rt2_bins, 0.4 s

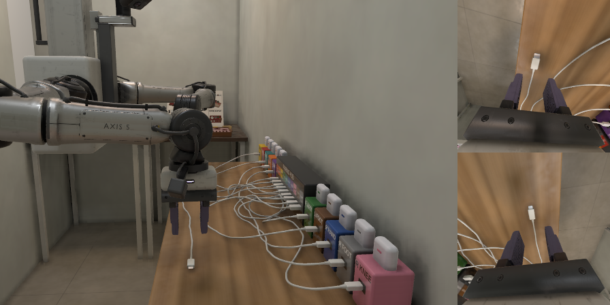R 372 -573 70, 0 -5 -100, -100 -5 0, 40. L 351 11 68, -1 5 -100, 100 6 -1, 40. Base. Camera 395 -1189 333, 8 98 -21, 100 -8 1

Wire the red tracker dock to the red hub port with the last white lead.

0 129 126 120 128 128 125 196 128 130 120 128 126 128 188 128 128 128
